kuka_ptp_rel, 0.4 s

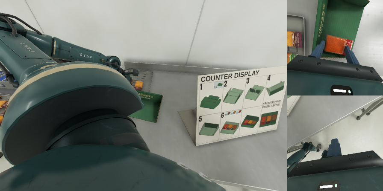R joints 49 56 -48 124 -113 87 21, 433 -198 113, 30 22 -93, 58 -81 0, 0. L joints 60 121 -90 120 -69 48 -61, 236 475 60, 23 -26 -94, -74 -67 0, 63. Torso joints 401. Base. Head 59 44. Camera 72 70 492, 37 61 -70, 85 -52 0

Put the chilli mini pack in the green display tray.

R: PTP_REL {A1 0.06, A2 -0.01, A3 0.03, A4 0.01, A5 0.06, A6 0.07, A7 0.01}
R: GRIP(0.8)
L: PTP_REL {A1 0.46, A2 -2.40, A3 -4.15, A4 -1.46, A5 -1.76, A6 -3.34, A7 -0.27}
L: GRIP(60.7)
